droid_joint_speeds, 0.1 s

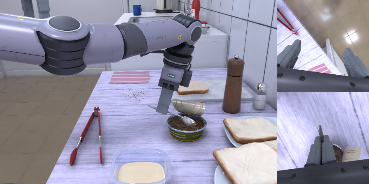R joints 72 40 -58 39 78 -100 53, 536 -433 74, -14 21 -97, 85 53 0, 7. L joints 101 -6 -70 73 95 -111 81, 399 -59 302, 0 0 -100, 0 100 0, 94. Torso joints 325. Camera 63 -844 363, 64 68 -36, 72 -69 -3

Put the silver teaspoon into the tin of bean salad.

[0.07, -0.14, -0.03, -0.34, -0.03, 0.01, -0.20, 0.95, 0.00, 0.01, 0.00, 0.00, 0.00, 0.00, -0.01, 0.00, 0.000]
